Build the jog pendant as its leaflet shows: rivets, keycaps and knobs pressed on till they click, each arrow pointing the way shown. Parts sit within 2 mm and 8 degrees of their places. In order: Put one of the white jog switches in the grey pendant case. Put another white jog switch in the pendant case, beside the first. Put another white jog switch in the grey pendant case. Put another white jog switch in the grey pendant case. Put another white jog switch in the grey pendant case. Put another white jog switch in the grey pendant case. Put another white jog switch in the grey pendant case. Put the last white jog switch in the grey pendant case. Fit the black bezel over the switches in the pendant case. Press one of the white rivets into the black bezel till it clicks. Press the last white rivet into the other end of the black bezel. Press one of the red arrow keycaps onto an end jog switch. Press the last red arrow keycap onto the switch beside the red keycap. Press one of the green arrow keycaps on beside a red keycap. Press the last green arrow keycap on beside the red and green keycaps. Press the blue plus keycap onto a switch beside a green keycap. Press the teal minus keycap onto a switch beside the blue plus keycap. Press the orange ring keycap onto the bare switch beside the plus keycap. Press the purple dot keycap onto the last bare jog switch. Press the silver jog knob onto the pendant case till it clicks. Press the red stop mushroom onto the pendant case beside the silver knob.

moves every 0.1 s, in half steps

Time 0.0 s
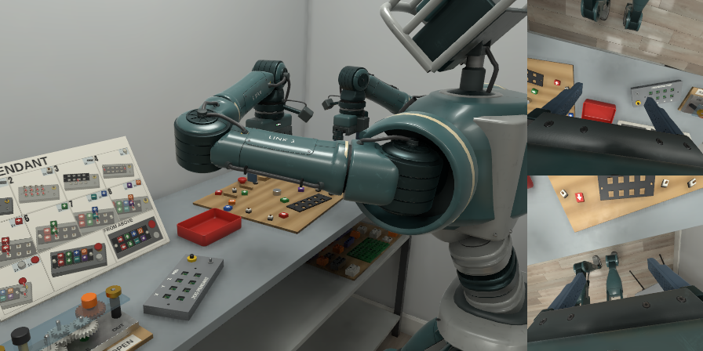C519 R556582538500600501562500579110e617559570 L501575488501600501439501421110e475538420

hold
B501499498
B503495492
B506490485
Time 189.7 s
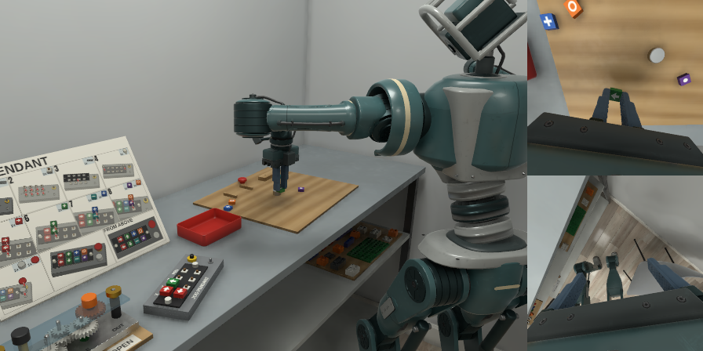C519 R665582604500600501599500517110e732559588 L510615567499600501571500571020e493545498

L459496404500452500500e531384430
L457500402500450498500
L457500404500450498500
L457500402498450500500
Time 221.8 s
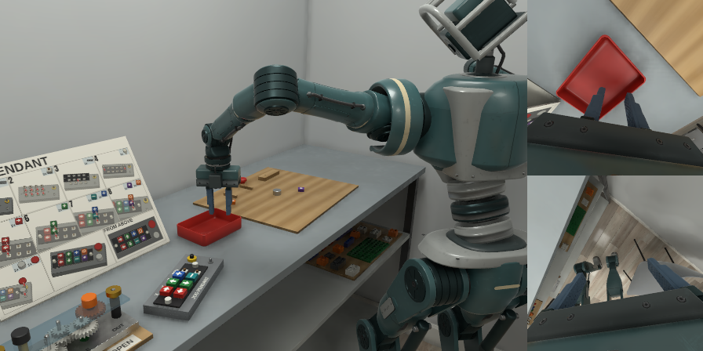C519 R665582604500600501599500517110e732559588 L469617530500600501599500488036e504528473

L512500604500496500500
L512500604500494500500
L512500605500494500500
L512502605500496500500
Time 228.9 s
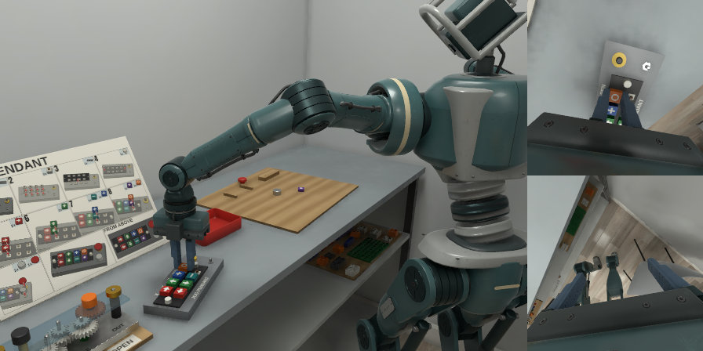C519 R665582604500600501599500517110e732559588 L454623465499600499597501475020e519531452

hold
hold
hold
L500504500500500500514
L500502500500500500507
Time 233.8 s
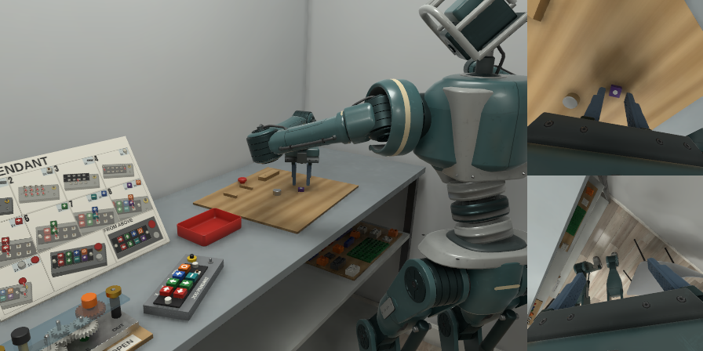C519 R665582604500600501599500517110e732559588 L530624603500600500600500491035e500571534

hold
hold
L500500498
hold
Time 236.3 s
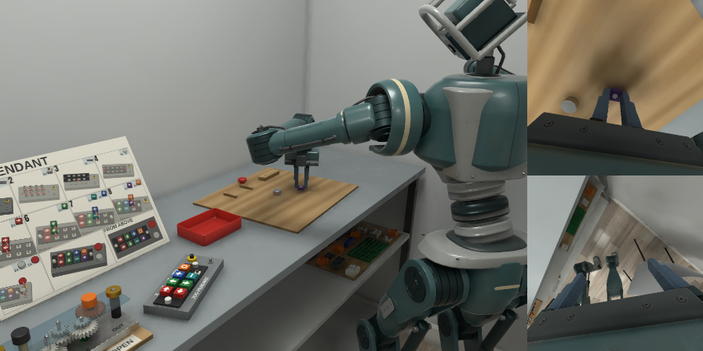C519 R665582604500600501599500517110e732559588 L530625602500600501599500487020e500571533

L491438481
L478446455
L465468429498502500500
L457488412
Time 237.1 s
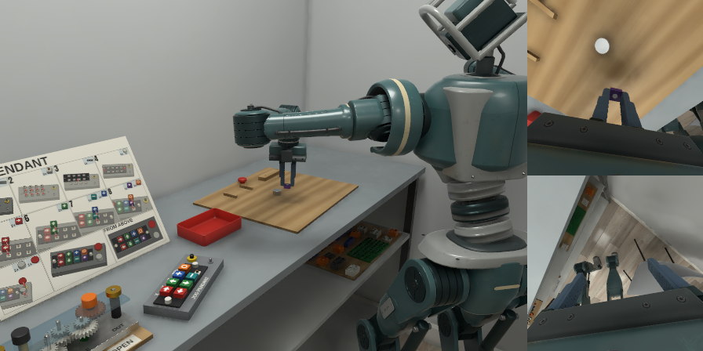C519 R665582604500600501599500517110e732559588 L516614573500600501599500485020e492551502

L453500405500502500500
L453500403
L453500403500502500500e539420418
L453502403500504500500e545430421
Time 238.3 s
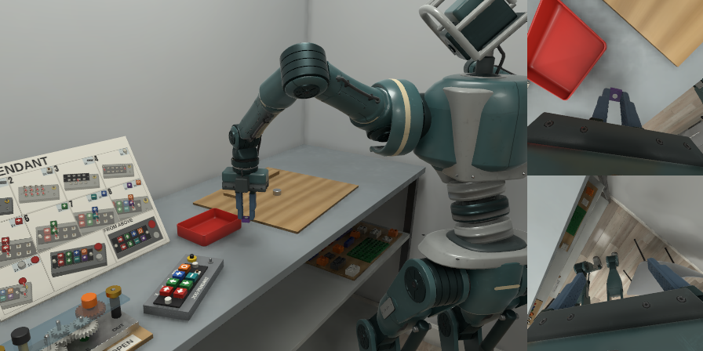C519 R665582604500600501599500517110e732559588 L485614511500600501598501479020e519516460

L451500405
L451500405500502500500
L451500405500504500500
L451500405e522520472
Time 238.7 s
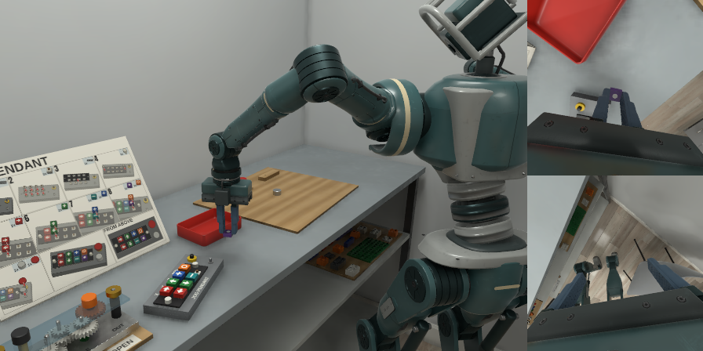C519 R665582604500600501599500517110e732559588 L476614493499600501598501478020e525517453

L453500405500502500500e516526475
L454500406e511524480
L454502408498504502500e507526483
L461506426
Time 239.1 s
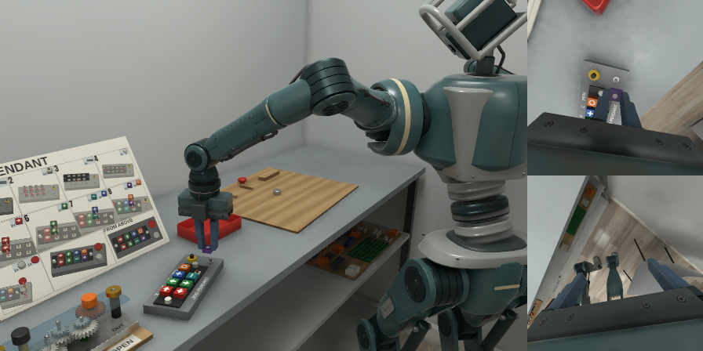C519 R665582604500600501599500517110e732559588 L465614471499600501597501476020e527523449

L471510446
L485516472
L494520489
L498516498
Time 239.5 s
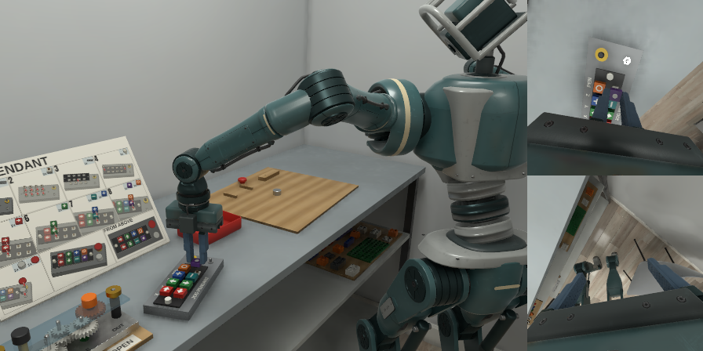C519 R665582604500600501599500517110e732559588 L462618463499600500597501475020e526526448

L500508500
hold
hold
L500500500
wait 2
L500506500
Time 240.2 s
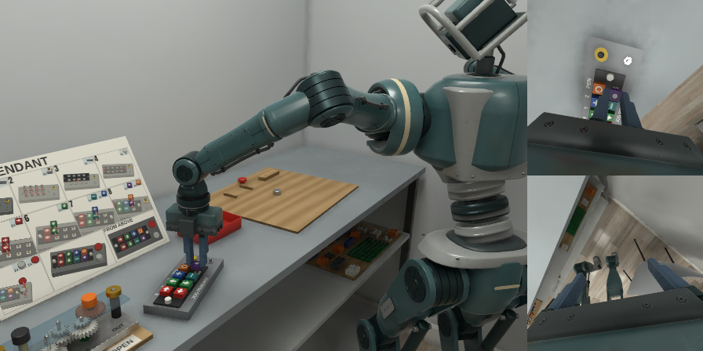C519 R665582604500600501599500517110e732559588 L462619463499600500597501475020e526527448

L500510500502500500500
L500510500
L500508500
hold
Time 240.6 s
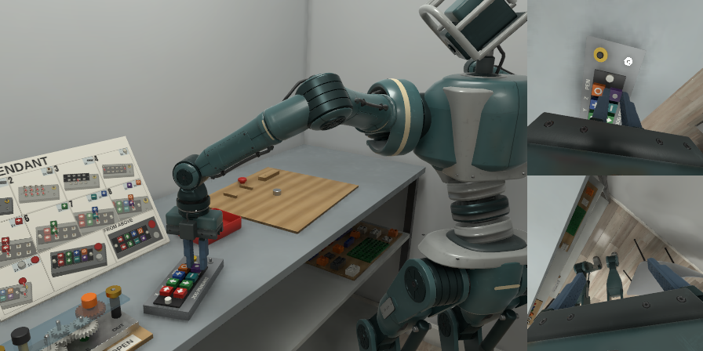C519 R665582604500600501599500517110e732559588 L462620463499600501597501475020e525528448

hold
hold
L500500500500500500515
L500500500500500500508
hold
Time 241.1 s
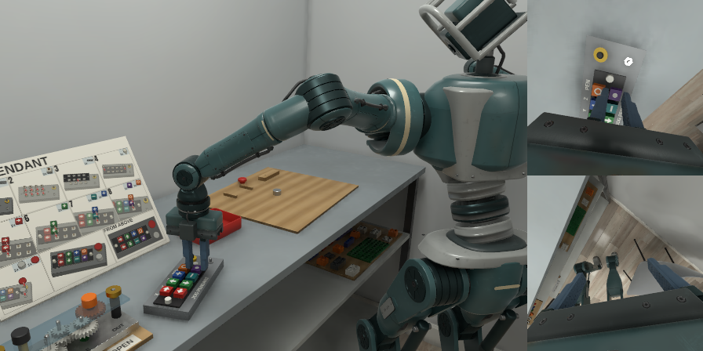C519 R665582604500600501599500517110e732559588 L462621463499600501597501475028e525528448

hold
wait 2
L500498500
L500494502
L500494500
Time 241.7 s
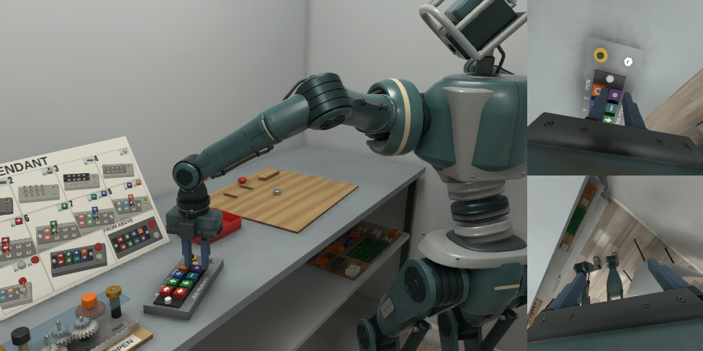C519 R665582604500600501599500517110e732559588 L462620463499600501597501475028e525528448

L500496500
hold
L500500500500500500480
hold
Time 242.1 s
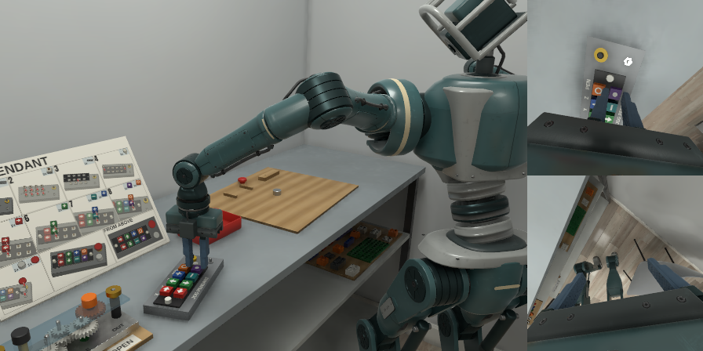C519 R665582604500600501599500517110e732559588 L462620463499600501597501475019e526528448

hold
hold
hold
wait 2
L500504500
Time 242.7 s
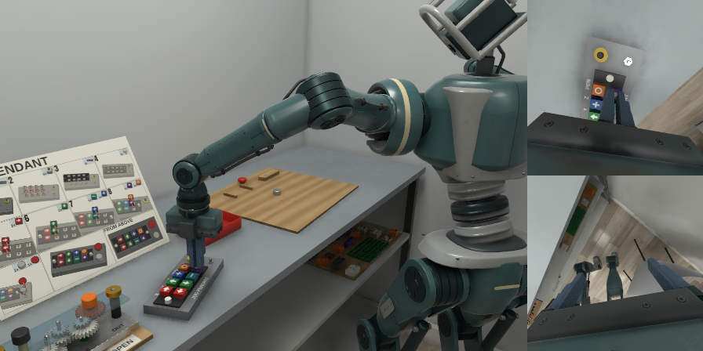C519 R665582604500600501599500517110e732559588 L462620463499600501597501475006e526528448

L500508500
L500510500
L500510500
hold
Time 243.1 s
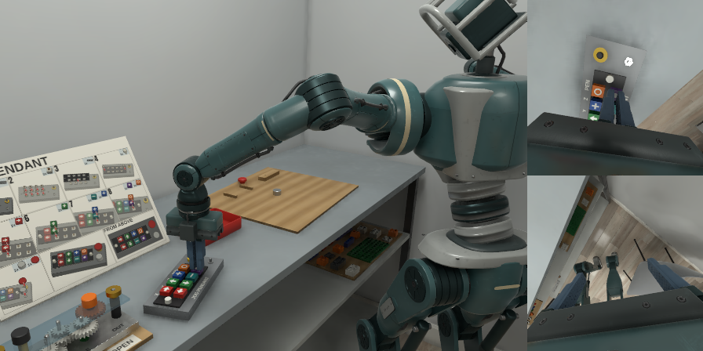C519 R665582604500600501599500517110e732559588 L462621463499600501597502475006e525528448

hold
hold
L500496502
L500486502
L501478506
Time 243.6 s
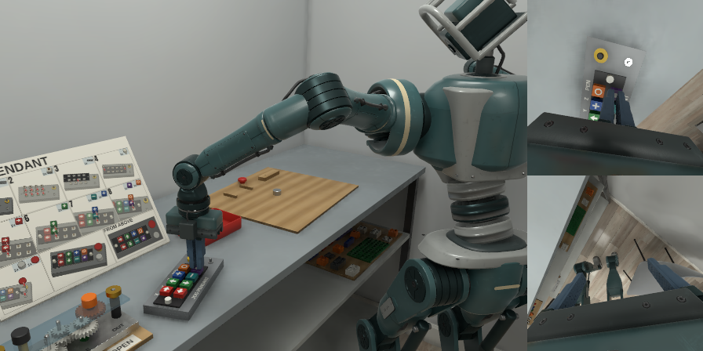C519 R665582604500600501599500517110e732559588 L461620463499600501597501475006e525528448

L507476515500500500537
L515486542
L526496569
L534500592e491480516
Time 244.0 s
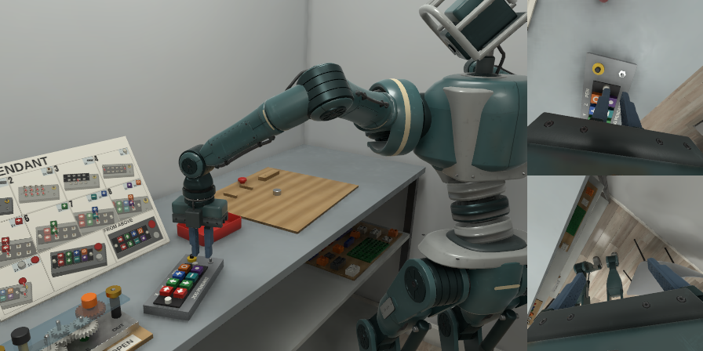C519 R665582604500600501599500517110e732559588 L465617472499600501597501475025e526523450

L537500599e487482518
L540500603e480482524
L540500603e473484531
L538500603e469490534
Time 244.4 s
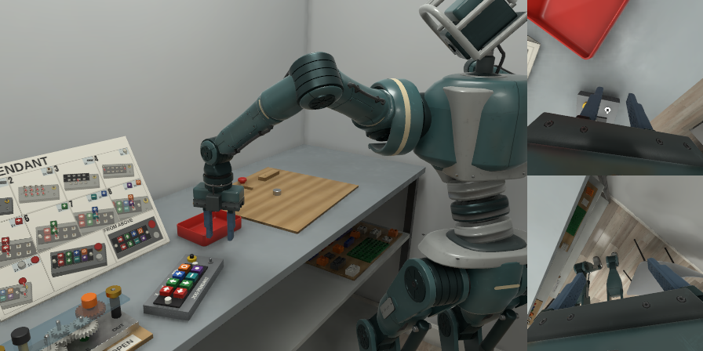C519 R665582604500600501599500517110e732559588 L473617493498600501597502475043e522519455

L538500603e466496536
L538498603e464502539
L540500605e460508541
L540500605e457516544
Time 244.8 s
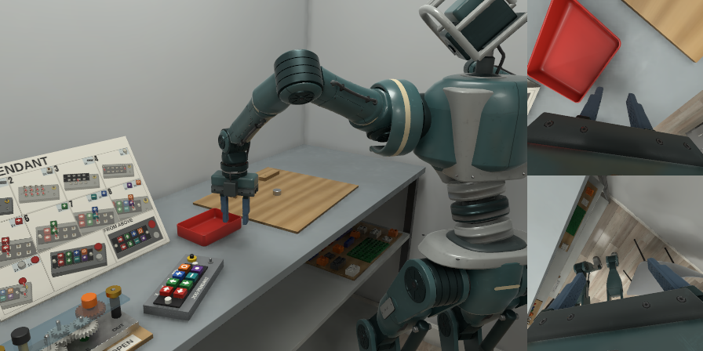C519 R665582604500600501599500517110e732559588 L481617516499600501597501475043e514519463

L538500603e455522546
L536500603e454532551
L538500603
L538500605
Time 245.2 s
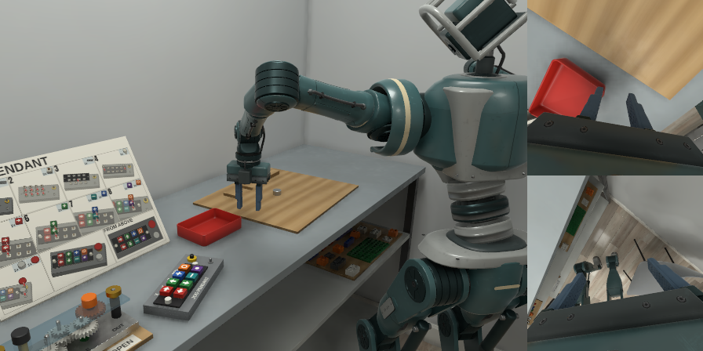C519 R665582604500600501599500517110e732559588 L489617538499600501597501475043e504525474

L538500603500500500500
L536500605
L536500605
L538500605
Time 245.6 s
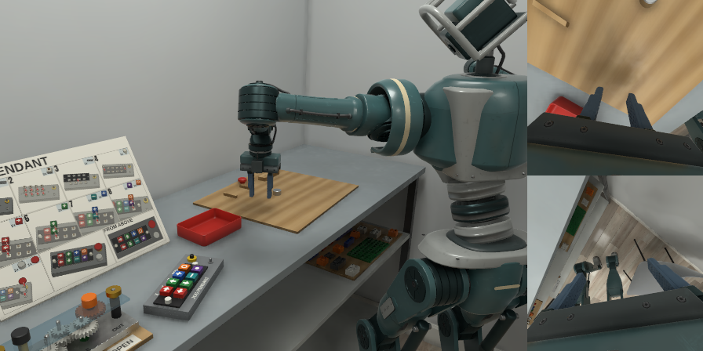C519 R665582604500600501599500517110e732559588 L496617558499600501597501476043e495538489

L538498603
L538498605
L536502603
L535508596
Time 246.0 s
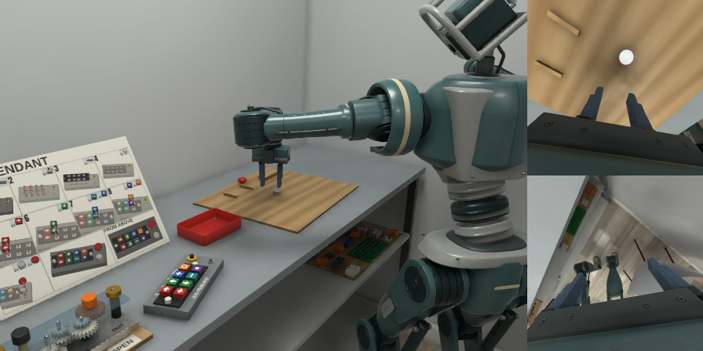C519 R665582604500600501599500517110e732559588 L505617582500600501597500476043e492556508

L530516580
L519524552
L508528523e506514523
L501522506e501502508
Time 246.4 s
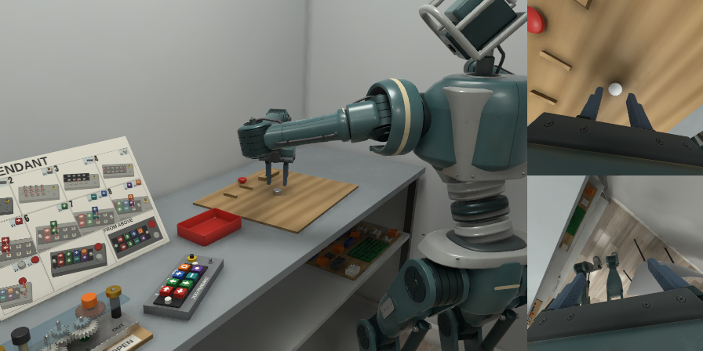C519 R665582604500600501599500517110e732559588 L509621594500600501597500476043e495564520

L500512502
hold
hold
hold
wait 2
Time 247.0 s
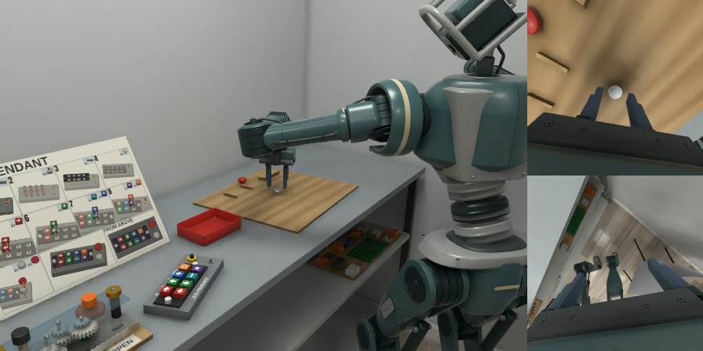C519 R665582604500600501599500517110e731559588 L509623594500600501597500476043e495564521

L500508500
L500514500
L500520500
L500522498
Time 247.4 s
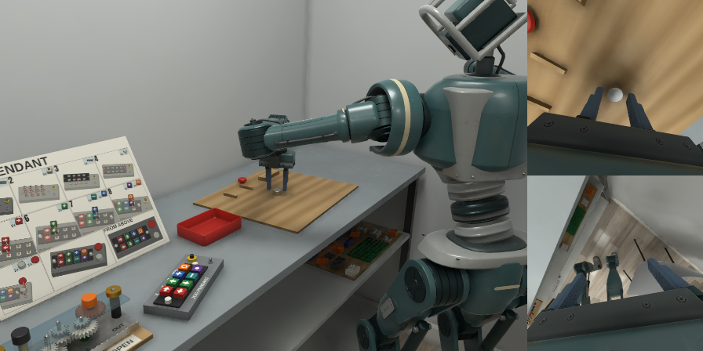C519 R665582604500600501599500517110e731559588 L509625594500600501597500476043e495564521

L500518500
L500510500
L500504500
L500502500
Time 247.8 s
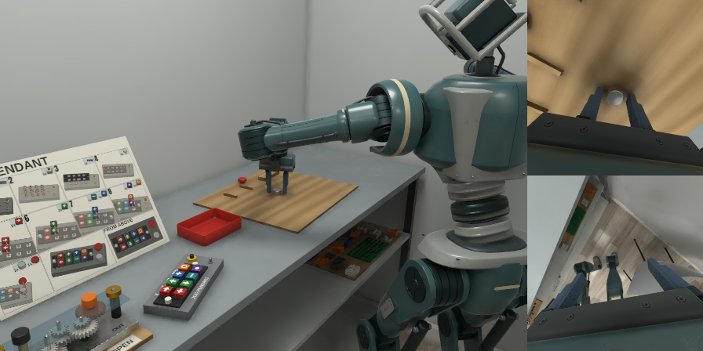C519 R665582604500600501599500517110e731559588 L509628594500600501597500476043e495565521

L500500500500498500460
L500500500500498500460
L500500500500500500464
hold
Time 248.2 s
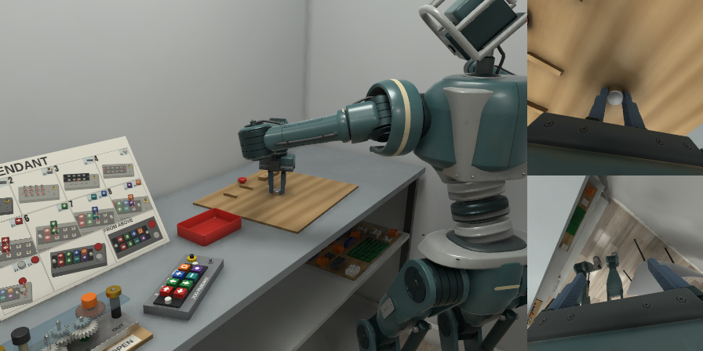C519 R665582604500600501599500517110e731559588 L509628594500600501597500476027e495565521

hold
hold
L500490500
L500476498
L496450490
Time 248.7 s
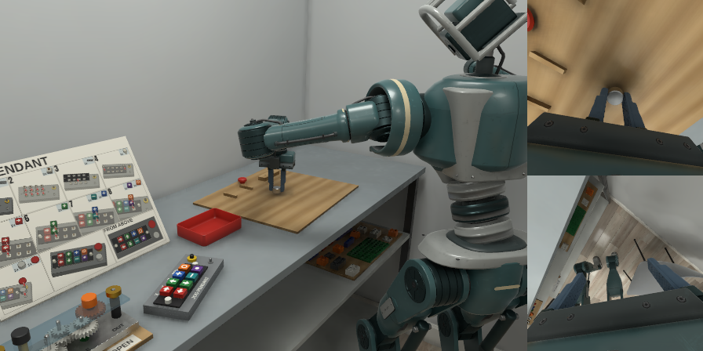C519 R665582604500600501599500517110e731559588 L509626594500600501597501476027e495564520

L492436477500498500500
L481448450500496500500
L472470422498496500500
L465488402498494498500
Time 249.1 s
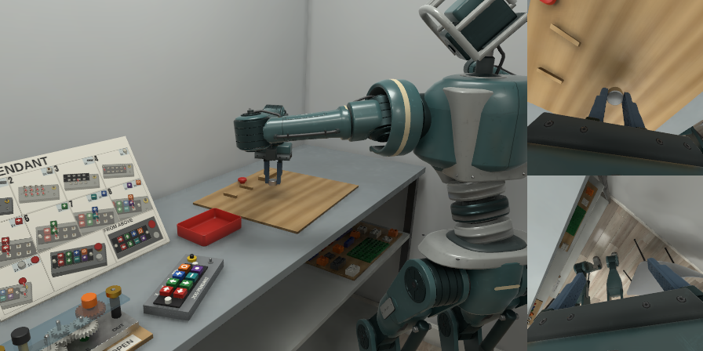C519 R665582604500600501599500517110e731559588 L505615582499600501598501479027e493556510

L462496397500492498500
L464500397500492500500
L464500399500494500500
L464500397500494498500
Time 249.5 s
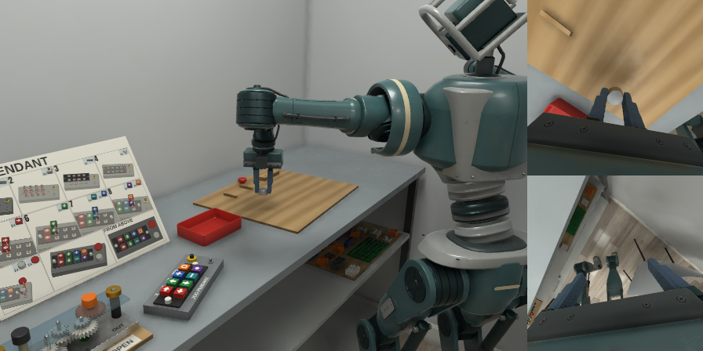C519 R665582604500600501599500517110e732559588 L497615560499600501599501484027e495539490

L464502397498494498500e536432425
L462500397498492500500e541442430
L462500399500492500500e544446436
L464500399500494500500e547452441
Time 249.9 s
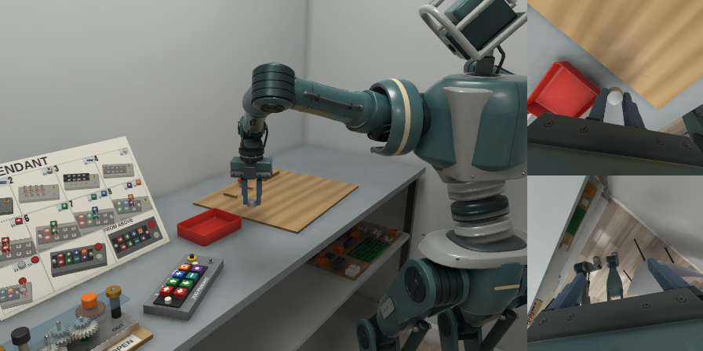C519 R665582604500600501599500517110e732559588 L489615538499600501599501489027e504525475

L464500399500494500500e546460449
L462500397500494500500e548466449
L462500397500494500500e545476454
L462500397498492500500e543486456
